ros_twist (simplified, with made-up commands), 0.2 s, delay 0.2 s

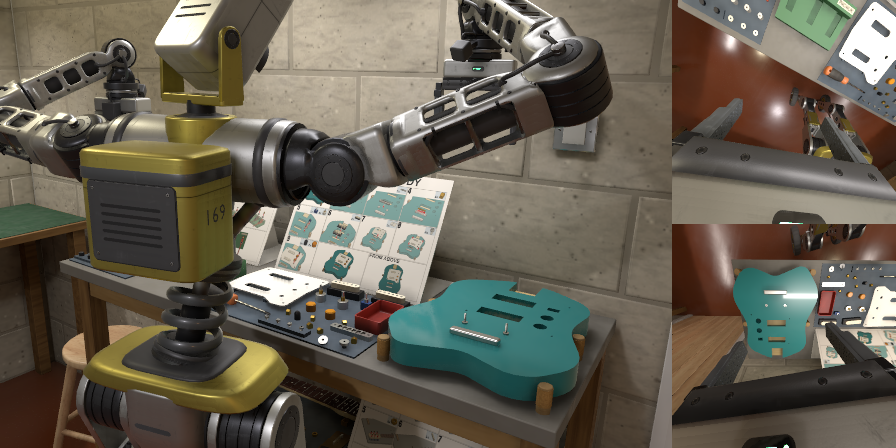R 294 -362 402, 0 0 -100, 0 100 0, 110. L 305 371 322, 0 0 -100, 0 -100 0, 110. Base. Camera -687 -487 503, 90 34 -26, 36 -93 1

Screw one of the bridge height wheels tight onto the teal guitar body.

right_twist: {linear: {x: -0.004, y: -0.030, z: -0.056}, angular: {x: 0.13, y: 0.00, z: -0.22}}
right_gripper: {position: 0.110}
left_twist: {linear: {x: 0.000, y: 0.000, z: 0.000}, angular: {x: 0.00, y: 0.00, z: 0.00}}
left_gripper: {position: 0.110}
cmd_vel: {linear: {x: 0.000, y: 0.000}, angular: {z: 0.00}}
